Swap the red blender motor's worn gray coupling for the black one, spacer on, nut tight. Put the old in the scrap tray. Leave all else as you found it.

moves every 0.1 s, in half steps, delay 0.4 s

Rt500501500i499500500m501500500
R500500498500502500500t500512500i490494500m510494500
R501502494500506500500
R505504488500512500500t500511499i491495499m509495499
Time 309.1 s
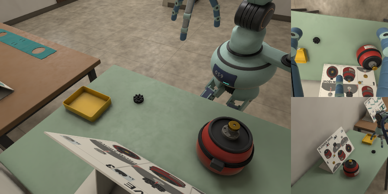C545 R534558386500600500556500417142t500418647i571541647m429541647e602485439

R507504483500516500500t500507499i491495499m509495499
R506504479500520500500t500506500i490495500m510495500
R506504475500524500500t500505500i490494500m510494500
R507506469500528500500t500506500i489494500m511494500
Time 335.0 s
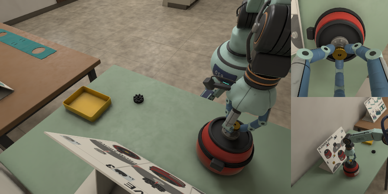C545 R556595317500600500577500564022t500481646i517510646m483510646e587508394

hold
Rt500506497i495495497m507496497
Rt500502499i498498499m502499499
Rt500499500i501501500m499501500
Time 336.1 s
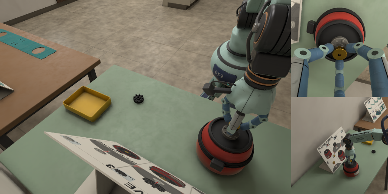C545 R556595317500600500564500577032t500476647i521512646m479512647e587508394

R500500500500522500500
R500500500500536500500
R500500500500550500500
R500500500500564500500
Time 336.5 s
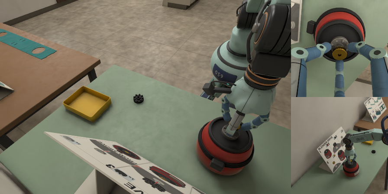C545 R556595317500600500565500576036t500473647i523513646m477513647e587508394

R500500500500576500500
R500498500500590500500
R500498500500600500500
R500500500500606500500
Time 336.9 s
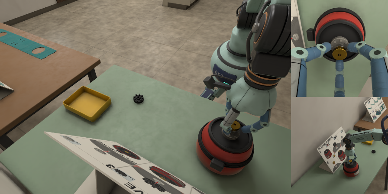C545 R556595317500600500586500551037t500473647i523513646m477513647e587508394

R500502500500606500500
R500500500500606500500
R500500500500604500500
R502500500500608500500
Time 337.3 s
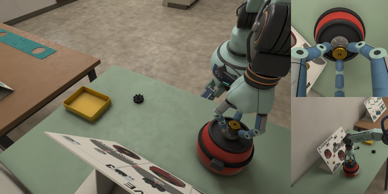C545 R555595317500600500599500484037t500473647i523513646m477513647e587508394

R502500500500606500500
R500498500500606500500
R498500500500604500500
R500500500500606500500
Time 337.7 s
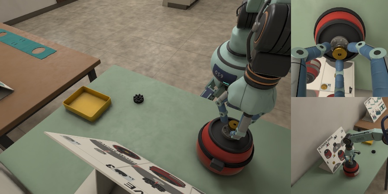C545 R556595317500600500556500417037t500473647i523513646m477513647e587508394

R500500500500606500500
R500500500500606500500
R500500500500608500500
R500500500500606500500
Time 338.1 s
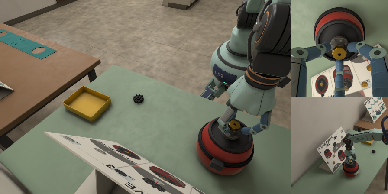C545 R556595317500600500469500405037t500473647i523513646m477513647e587508394

R500500500498606500500
R498500500498604500500
R498500500500606500500
R500500500500606500500
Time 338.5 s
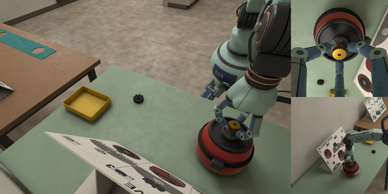C545 R556595317500600500415500448037t500473647i523513646m477513647e587508394

R502500500500606500500
R500500502500604500500
R500500500500602500500
R500500500500594500500
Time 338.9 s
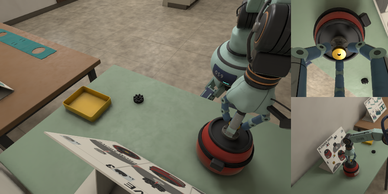C545 R556595317500600500403500526037t500473647i523513646m477513647e587508394

R500500500500584500500
R500500500500568500500
R500500500500556500500
R500500500500542500500
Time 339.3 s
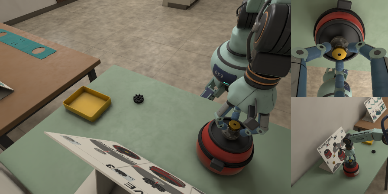C545 R556595317500600500450500587037t500473647i523513646m477513647e587508394

R500500500500530500500
R500500500500516500500
hold
hold
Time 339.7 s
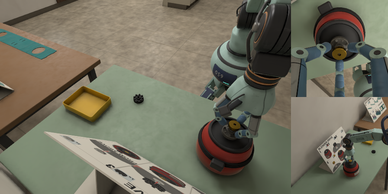C545 R556595317500600500496500600037t500473647i523513646m477513647e587508394

Rt500505500i497498500m504497500
hold
Rt500505500i497498500m504497500
Rt500505500i497498500m505498500
Rt500505500i497498500m505498500
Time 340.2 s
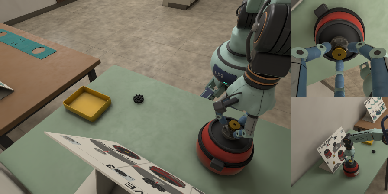C545 R556595317500600500507500600037t500473647i523513646m477513647e587508394

Rt500505500i497498501m505498500
Rt500500499i496498500m500500499
Rt500503498i498499499m504498498
Rt500507496i493496496m509494495
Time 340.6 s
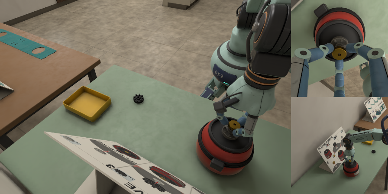C545 R556595317500600500507500600027t500479647i519511646m481510647e587508394

Rt500510496i491495495m512493494
R500500500500498500500
R500500500500488500500t500509497m511493495
R500500500500478500500i492495496
R500500500500464500500m511494495
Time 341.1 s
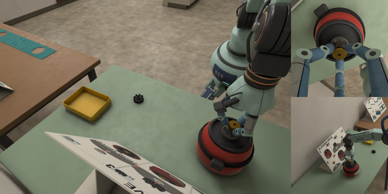C545 R556595317500600500507500600023t500480646i517510646m483510647e587508394

R500498500500450500500
R500500500500436500500
R500500500500424500500
R500498500500410500500
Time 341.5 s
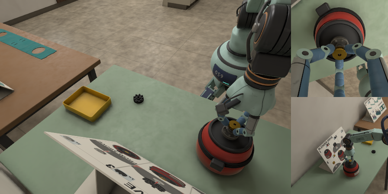C545 R556595317500600500498500600022t500481647i516510646m483509647e587508394

R500500500500400500500t500510496i490493495m513493494
R500500500498394500500t500511495i489492494m515492493
R500498500500392500500t500512495i488492493
R500500500500394500500m515491492
